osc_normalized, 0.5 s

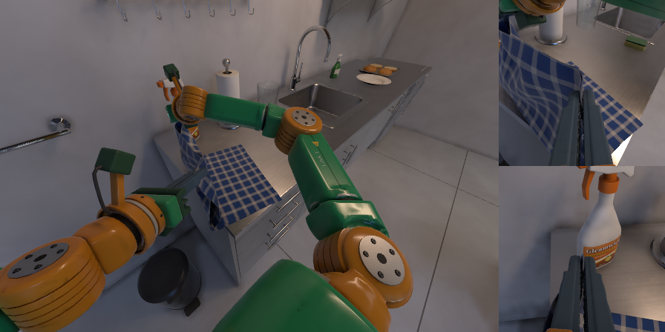R 611 -211 1113, 86 -12 -50, -16 -99 -5, 3. L 356 -134 1115, 49 -78 -38, -78 -59 21, 3. Head -42 45. Camera 115 -55 1369, 52 -47 -71, -67 -74 0

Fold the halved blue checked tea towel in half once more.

[-0.057, -0.205, -0.167, 0.053, -0.008, -0.122, 0.91, -0.081, -0.209, -0.158, 0.125, -0.130, 0.006, 0.92, 0.000, 0.000]
